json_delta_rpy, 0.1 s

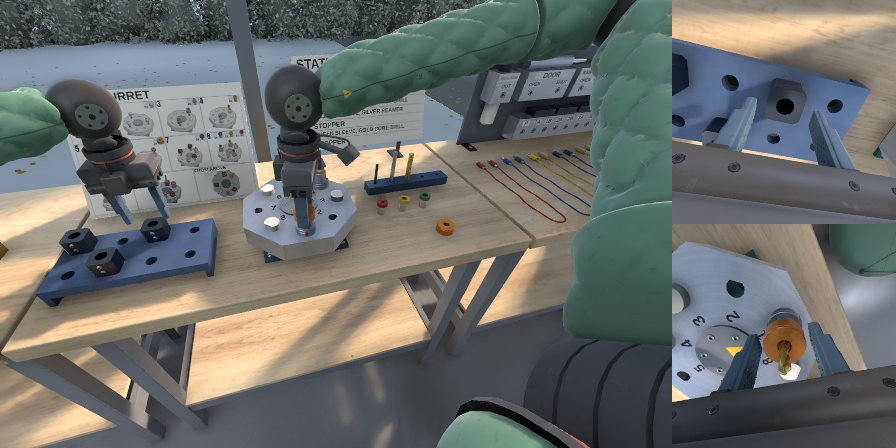R 548 -156 124, 0 0 -100, -90 44 0, 51. L 699 135 102, 0 0 -100, -16 -99 0, 58. Base. Camera 138 -35 458, 69 -31 -65, -41 -91 0

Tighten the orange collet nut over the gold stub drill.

{"right": {"rotation": {"roll": 0.0, "pitch": 0.0, "yaw": 11.2}}}
